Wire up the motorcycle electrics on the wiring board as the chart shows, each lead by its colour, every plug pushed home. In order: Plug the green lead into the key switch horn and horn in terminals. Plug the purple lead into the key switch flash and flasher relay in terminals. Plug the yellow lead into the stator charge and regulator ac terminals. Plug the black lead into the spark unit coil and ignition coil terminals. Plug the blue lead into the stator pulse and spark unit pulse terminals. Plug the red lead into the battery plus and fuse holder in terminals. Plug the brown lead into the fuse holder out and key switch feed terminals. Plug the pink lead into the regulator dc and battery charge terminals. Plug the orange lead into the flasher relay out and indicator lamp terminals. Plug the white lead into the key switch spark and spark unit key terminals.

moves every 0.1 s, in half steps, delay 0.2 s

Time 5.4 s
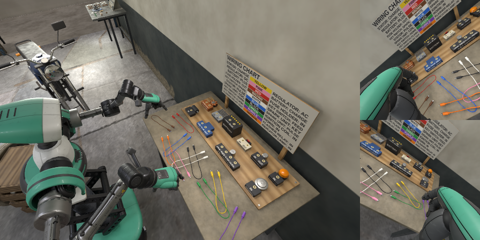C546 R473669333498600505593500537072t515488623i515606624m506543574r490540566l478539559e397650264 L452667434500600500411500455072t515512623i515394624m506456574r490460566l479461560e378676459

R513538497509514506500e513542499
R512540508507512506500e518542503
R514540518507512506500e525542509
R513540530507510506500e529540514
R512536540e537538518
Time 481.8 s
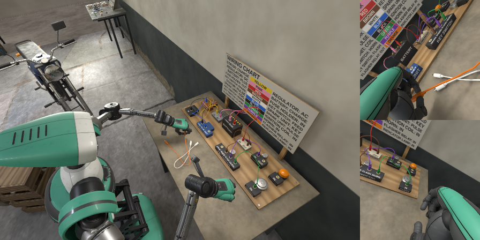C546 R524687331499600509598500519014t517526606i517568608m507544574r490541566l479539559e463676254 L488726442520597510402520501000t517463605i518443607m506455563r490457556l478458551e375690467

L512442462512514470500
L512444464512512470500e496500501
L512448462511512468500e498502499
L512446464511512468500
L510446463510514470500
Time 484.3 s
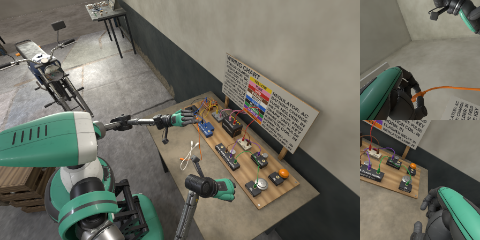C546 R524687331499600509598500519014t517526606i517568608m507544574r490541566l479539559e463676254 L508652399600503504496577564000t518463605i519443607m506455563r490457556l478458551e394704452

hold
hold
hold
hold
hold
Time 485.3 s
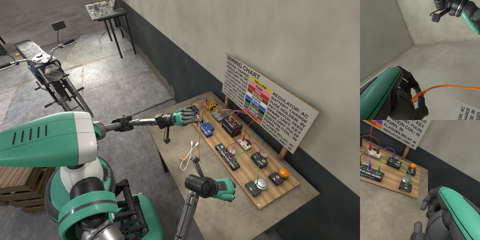C546 R524687331499600509598500519014t517526606i517568608m507544574r490541566l479539559e463676254 L508650399600500502499577564000t519463605i519443607m506455563r490457556l478458551e394704452

hold
Lt501485492i504517488
hold
Ri500499500
R492500508504506499500t500501500i500498499 L500492500
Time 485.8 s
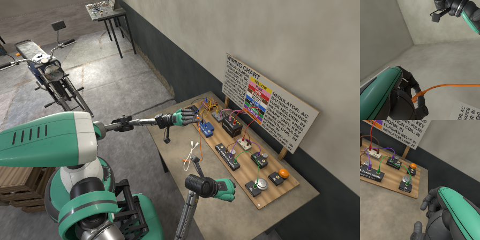C546 R524687331499600509598500519014t517526606i517568608m507544574r490541566l479539559e463676254 L508650399600500502499577564000t519463605i519443607m506455563r490457556l478458551e394704452

R480502520511512497500t500500501i500499500 L500482500
R465504536520522495500t500502500i500498499 L498470499
R453506552526530495500t501506498i501495498m500500498r500500498l500500499 L498462499
R445506564533536494500t500501500i500499500m499500500r499500500l500500501 L498458499
R444508570535540493500i500501501l500500501 L499454502
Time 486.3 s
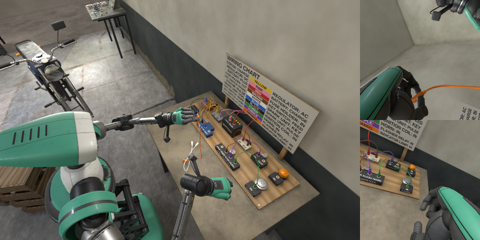C546 R520688335501599516599497511013t517527606i517566607m507544574r490541566l479539559e462677253 L509647398600500502499577564000t519463605i519443607m506455563r490457556l478458551e395702453

R441510571535540493500t500498501m500500501r500500501 L499454502
R439510571535540493500 L498454499
R440510569537540493500 L498454499
R442512567537540493500e532540575 L500454500
R448510561533536494500 L499454502e507452512
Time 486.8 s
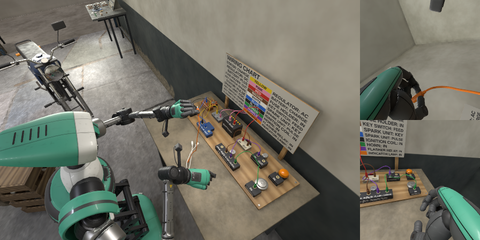C546 R505690354519588543596493472011t517528606i518565608m506543574r490540566l479539560e467686264 L508635398600500502499577564000t519463605i519443607m506455563r490457556l478458551e398689457

R457508553526530495500 L498454499e506450510
R464504540519524497500 L498452499
R474504528513516497500e513508545 L501454498
R484502514509508498500e508500523 L500460500
R495500505e502498507 L500468500
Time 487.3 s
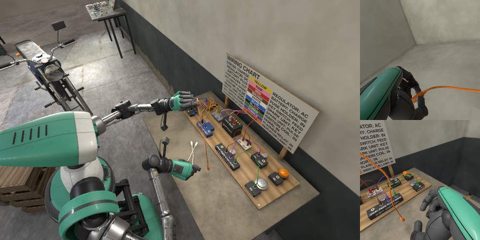C546 R494691368537575556584499446011t517528606i518565608m506543574r490540566l479539560e473693281 L508623398600500502499577564000t519463605i519443607m506455563r490457556l478458551e400678459

Re499500502 L500478500
R500500500
L498498499
hold
hold
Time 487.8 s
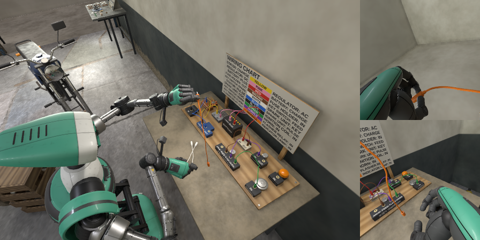C546 R493691369538573557583500444011t517528606i518565608m506543574r490540566l479539560e473692282 L509618398600500502499577564000t519463605i519443607m506455563r490457556l478458551e400673460

hold
Lt501485493i504517487
hold
hold
hold
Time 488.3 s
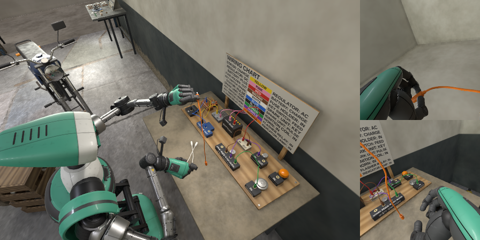C546 R493691369538573557583500445011t517528606i518565608m506543574r490540566l479539560e473692282 L509618399600500502499577564000t519463605i519443607m506455563r490457556l478458551e400674460

hold
hold
hold
L500490500
L500480500
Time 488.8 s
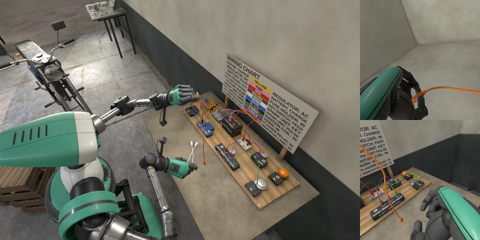C546 R493691369538573557583500445011t517528606i518565608m506543574r490540566l479539560e473692282 L509618399600500502499577564000t519463605i519443607m506455563r490457556l478458551e400674460

L498466499
L498454499
L498440499
L498432499
L498428499
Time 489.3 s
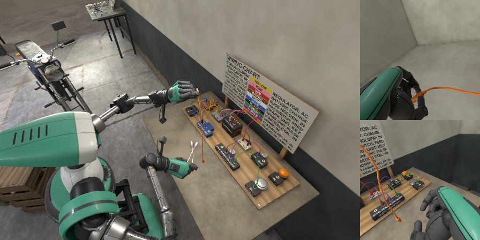C546 R493691369538573557583500445011t517528606i518565608m506543574r490540566l479539560e473692282 L509612399600500502499577564000t519463605i519443607m506455563r490457556l478458551e401668460

L498432499
L498436499
L500442500
L500454500
R501500502 L500468500
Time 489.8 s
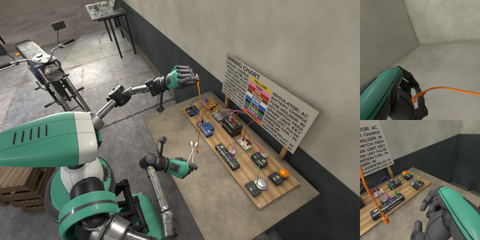C546 R493691369538573557583500445011t517528606i518565608m506543574r490540566l479539560e473692282 L509593399600500502499577564000t519463605i519443607m506455563r490457556l478458551e400650458

R509506513500502500500 L498482501
R518510526
R521512530
R517508528
R508504515
